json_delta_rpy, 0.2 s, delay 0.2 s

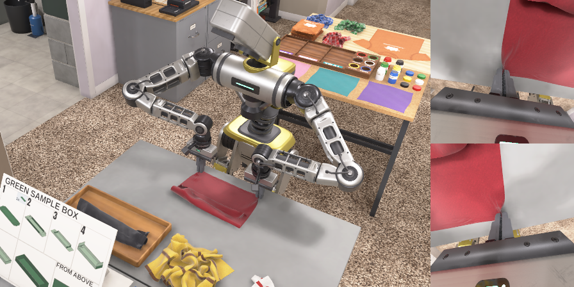R 235 -93 833, 0 -1 -100, 8 -100 1, 2. L 218 168 834, -15 -1 -99, 7 -100 0, 4. Base. Camera 1328 688 1952, -67 -44 -59, -58 81 5

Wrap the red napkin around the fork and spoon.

{"right": {"position": {"x": -0.1, "y": 1.3, "z": -0.9}, "rotation": {"roll": 0.0, "pitch": -0.2, "yaw": 0.0}, "grip": 0.00}, "left": {"position": {"x": -0.1, "y": -2.0, "z": 0.9}, "grip": 0.05}}
